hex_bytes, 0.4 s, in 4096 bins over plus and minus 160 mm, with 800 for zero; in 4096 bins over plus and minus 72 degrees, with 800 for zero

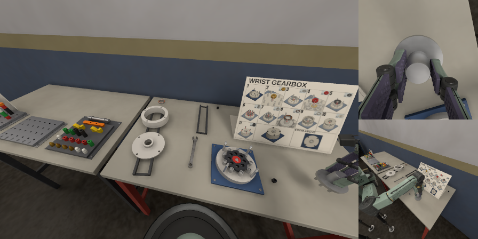R 494 377 158, 0 100 0, -58 0 -82, 31. Base. Head 12 42. Camera 488, 0 67 74, 100 0 0

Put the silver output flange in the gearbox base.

291944623801807549D64800800800800800
